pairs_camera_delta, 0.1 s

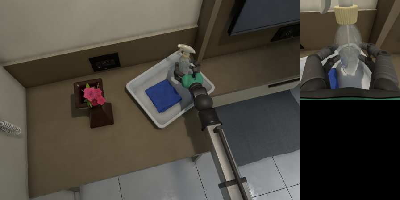R 164 -162 1103, -21 -71 67, 97 -21 9, 50, tips 18 -35 146, 18 31 146, -18 31 146, -18 -35 146. Camera 1078, -1 -43 -91

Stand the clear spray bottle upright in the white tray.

position x=+0 y=+10 z=+22 rotation rx=+0.7 ry=-0.1 rz=+0.1 grip=-15 thumb thumb_x=+0 thumb_y=+19 thumb_z=-5 index index_x=+0 index_y=-30 index_z=-10 middle middle_x=+0 middle_y=-30 middle_z=-10 ring ring_x=+0 ring_y=+32 ring_z=-10
